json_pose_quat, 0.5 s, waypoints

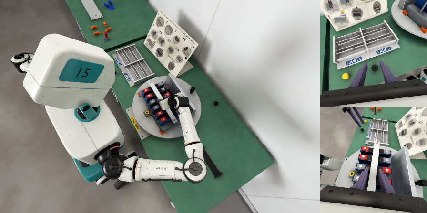R 449 -28 169, 6 57 -82, 99 -11 -1, 38. L 346 412 67, 54 -18 -82, -32 -95 0, 48. Base. Camera 106 -384 1096, 30 31 -90, 81 -59 6
{"right": {"position": [0.449, -0.028, 0.169], "rotation": [0.205, -0.711, -0.634, -0.223], "gripper": 0.038}, "left": {"position": [0.346, 0.412, 0.067], "rotation": [0.048, 0.941, -0.155, 0.296], "gripper": 0.048}, "base": [0.000, 0.000, 0.000]}

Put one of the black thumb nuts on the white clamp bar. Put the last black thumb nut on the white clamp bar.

{"right": {"position": [0.453, -0.031, 0.193], "rotation": [0.204, -0.717, -0.628, -0.224], "gripper": 0.037}, "left": {"position": [0.347, 0.411, 0.065]}}
